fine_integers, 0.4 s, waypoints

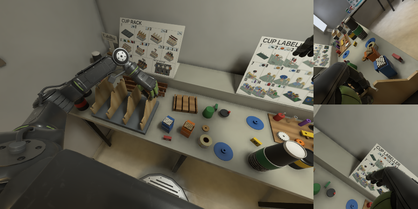R 476 -241 433, 0 0 -100, 100 0 0, 96, tips 15 -12 123, 21 106 124, 4 106 125, -13 107 122, -28 104 102. L 457 199 153, 6 -12 -99, 11 99 -11, 0, tips 16 -41 122, 22 -56 125, 4 -56 124, -12 -54 122, -27 -56 109. Base. Head 20 52. Camera 94 26 607, 58 21 -79, 34 -94 0
47560,-24074,43254,-22204,-22208,29,9600,1495,-1195,12309,2111,10564,12424,395,10617,12530,-1254,10667,12163,-2815,10435,10223,45661,19866,15290,1587,30635,-1797,0,1636,-4120,12222,2218,-5626,12466,425,-5560,12356,-1219,-5435,12163,-2749,-5577,10904,0,0,0,3507,9076

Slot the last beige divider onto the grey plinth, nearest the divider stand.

47563,-24097,43247,-22209,-22212,15,9600,1493,-1193,12310,2112,10562,12425,393,10616,12531,-1256,10666,12164,-2816,10434,10224,45706,19766,15180,1595,30609,-1624,0,1891,-6823,10816,1983,-3381,11316,454,-4866,12032,-1173,-5057,12003,-2749,-5571,10905,0,2,-1,3487,9070
